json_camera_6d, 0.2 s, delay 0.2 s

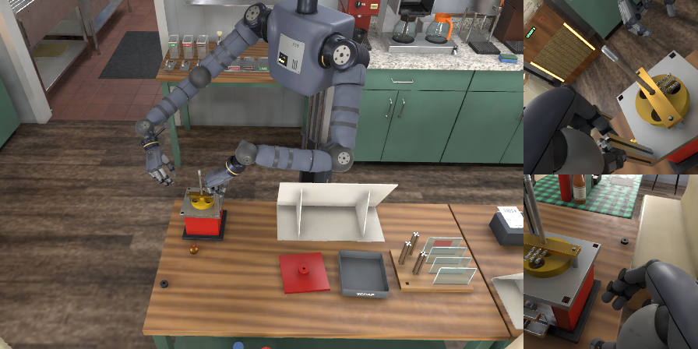R -355 12 1590, 51 69 51, -9 63 -77, 41, tips 15 19 124, 24 75 125, 6 75 125, -10 40 66, -21 39 60. L -160 73 1424, -4 80 59, 100 7 -2, 0, tips 16 -36 124, 16 -58 125, 7 -45 63, -10 -43 56, -22 -42 51. Base. Camera 2000, 1 -76 -65
{"right": {"position": [-0.355, 0.012, 1.590], "rotation": [0.858, -0.348, -0.378, -0.085, 0.629, -0.772], "gripper": 0.041, "thumb": [0.015, 0.019, 0.124], "index": [0.024, 0.075, 0.125], "middle": [0.006, 0.075, 0.125], "ring": [-0.010, 0.040, 0.066], "little": [-0.021, 0.039, 0.060]}, "left": {"position": [-0.160, 0.073, 1.424], "rotation": [0.063, -0.591, 0.804, 0.997, 0.073, -0.025], "gripper": 0.000, "thumb": [0.016, -0.036, 0.124], "index": [0.016, -0.058, 0.125], "middle": [0.007, -0.045, 0.063], "ring": [-0.010, -0.043, 0.056], "little": [-0.022, -0.042, 0.051]}, "base": [0.000, 0.000, 0.000]}

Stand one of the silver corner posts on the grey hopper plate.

{"right": {"position": [-0.355, 0.012, 1.590], "rotation": [0.859, -0.346, -0.378, -0.086, 0.630, -0.772], "gripper": 0.041, "thumb": [0.015, 0.018, 0.124], "index": [0.024, 0.075, 0.125], "middle": [0.006, 0.075, 0.125], "ring": [-0.010, 0.040, 0.066], "little": [-0.021, 0.039, 0.060]}, "left": {"position": [-0.160, 0.073, 1.424], "rotation": [0.064, -0.591, 0.804, 0.997, 0.073, -0.026], "gripper": 0.006, "thumb": [0.016, -0.032, 0.124], "index": [0.016, -0.062, 0.125], "middle": [0.007, -0.045, 0.063], "ring": [-0.011, -0.042, 0.056], "little": [-0.021, -0.041, 0.051]}, "base": [0.000, 0.000, 0.000]}
